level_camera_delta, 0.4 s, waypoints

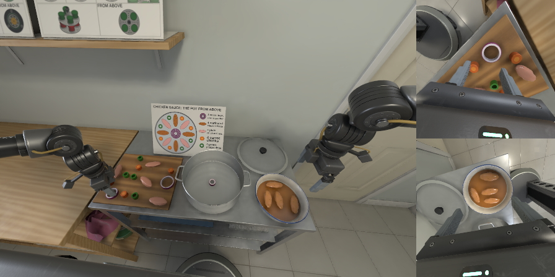R 358 438 272, 0 100 0, -12 0 -99, 110. L -428 586 294, 1 100 0, -51 1 86, 65. Base. Camera 665, 0 70 72, 100 0 0

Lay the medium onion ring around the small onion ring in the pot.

R501500500 L472518496500499501500
